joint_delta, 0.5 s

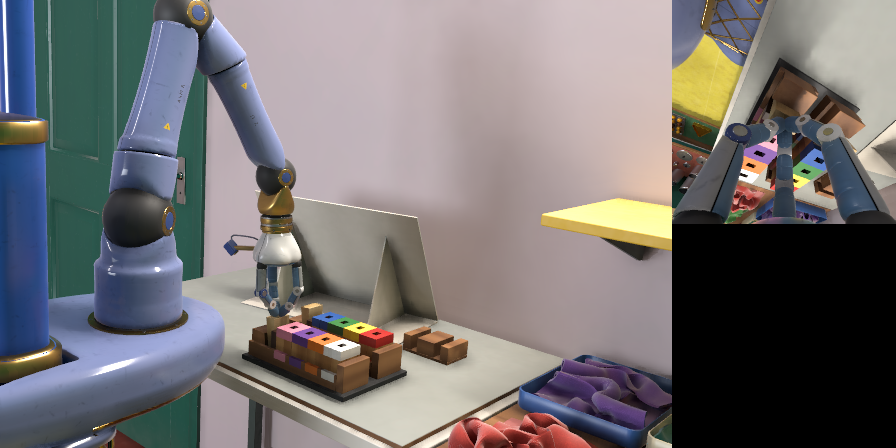R joints -28 14 -34 142 8 27 -12, 340 -36 115, 0 -7 -100, 100 0 0, 0, tips 0 -6 145, 6 5 146, -6 5 145. Torso joints 574. Base. Camera -643 -1041 574, 73 65 -20, 67 -74 6

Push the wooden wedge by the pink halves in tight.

R525527521503533473467501t500503500i496496499m503497499 T498 B500500500
